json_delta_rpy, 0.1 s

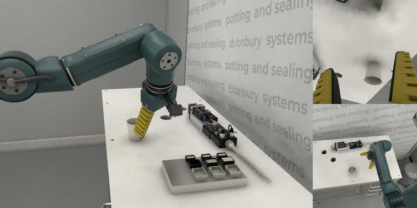R 384 92 99, 6 41 -91, -86 -44 -26, 92. Base. Camera 235 -569 405, 20 92 -34, 98 -21 1

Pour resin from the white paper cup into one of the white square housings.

{"arm": {"position": {"x": -4.8, "y": 7.8, "z": -0.1}, "rotation": {"roll": 1.8, "pitch": 1.9, "yaw": -3.5}}}
